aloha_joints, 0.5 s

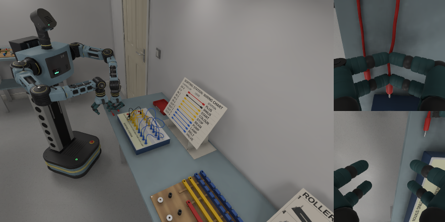R joints 78 31 -82 90 80 -91 9, 504 -113 110, 0 0 -100, 66 75 0, 57, tips 19 -37 119, 19 36 119, -19 37 119, -19 -36 119. L joints 90 15 -115 75 96 -66 -71, 511 54 19, 0 0 -100, 65 76 0, 0, tips 19 5 109, 19 -6 109, -19 -6 108, -19 7 108. Torso joints 688. Base. Camera 1131 -974 862, -16 80 -58, 96 26 9
[1.567, 0.256, -2.008, 1.317, 1.679, -1.143, -1.241, 0.00, 0.019, 0.005, 0.109, 0.019, -0.006, 0.109, -0.019, -0.006, 0.108, -0.019, 0.007, 0.108, 1.367, 0.546, -1.438, 1.568, 1.391, -1.593, 0.154, 0.51, 0.019, -0.037, 0.119, 0.019, 0.036, 0.119, -0.019, 0.037, 0.119, -0.019, -0.036, 0.119, 0.688, 0.000, 0.000, 0.000]

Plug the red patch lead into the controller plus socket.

[1.615, 0.365, -2.009, 1.211, 1.765, -1.190, -1.095, 0.00, 0.019, -0.002, 0.103, 0.019, 0.003, 0.101, -0.019, 0.002, 0.102, -0.019, -0.001, 0.102, 1.380, 0.314, -1.477, 1.460, 1.381, -1.582, 0.282, 0.51, 0.019, -0.037, 0.119, 0.019, 0.036, 0.119, -0.019, 0.037, 0.119, -0.019, -0.036, 0.119, 0.687, 0.000, 0.000, 0.000]
